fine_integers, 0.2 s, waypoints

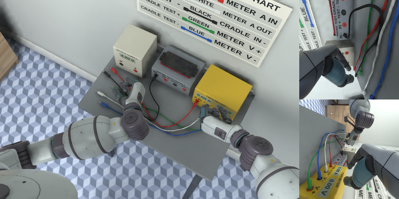R 690 -191 154, 81 31 -50, -33 94 5, 16, tips 21 33 153, 23 83 155, 8 55 93. L 637 179 54, 14 85 -51, -99 14 -5, 5, tips 21 -40 153, 23 -77 155, 8 -54 93. Base. Camera 156 -221 1290, 36 20 -91, 49 -87 0
69006,-19115,15398,-3216,20808,2602,1585,2131,3262,15297,2301,8298,15502,844,5476,9326,63673,17903,5447,-14789,16507,7871,513,2099,-4008,15342,2346,-7695,15510,836,-5427,9318,0,0,0

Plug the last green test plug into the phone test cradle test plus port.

69002,-19104,15393,-3215,20809,2599,1621,2153,3290,15298,2209,8343,15499,863,5424,9258,63977,19673,4381,-14725,16440,7859,555,2101,-3973,15350,2340,-7715,15514,830,-5430,9331,9,5,1
